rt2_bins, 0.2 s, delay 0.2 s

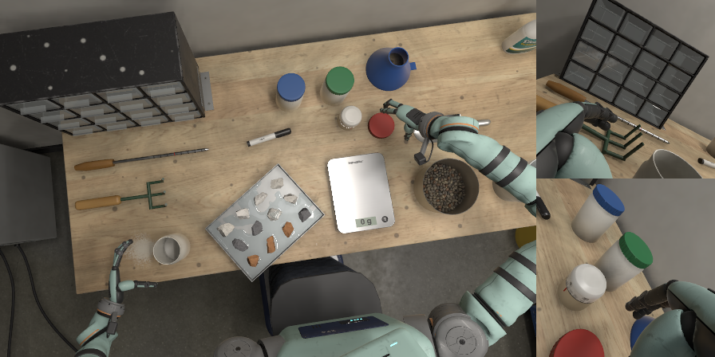R 574 -245 117, 1 0 -100, 88 48 1, 81, tips 12 -10 103, 18 89 104, 4 90 105. L 308 461 110, 39 -88 -26, -91 -41 1, 81, tips 12 24 95, 17 -103 96, 4 -103 97. Camera 384 138 1047, 10 -3 -99, -14 -99 1

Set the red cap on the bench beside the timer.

0 124 128 141 128 128 128 0 128 128 128 128 128 128 128 128 128 129 131 140 128 128 128 0 128 128 128 128 128 128 128 128 128
